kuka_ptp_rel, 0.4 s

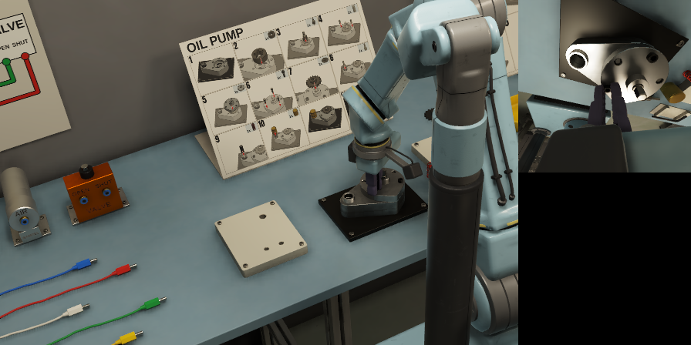R joints 6 15 7 131 -14 40 -38, 417 4 71, 0 0 -100, 52 -85 0, 8. Torso joints 437. Camera -518 540 972, 75 -25 -61, -40 -91 -12

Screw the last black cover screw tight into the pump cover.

PTP_REL {A1 -9.04, A2 0.35, A3 -10.51, A4 -0.62, A5 4.93, A6 0.04, A7 42.05}
GRIP(0.2)
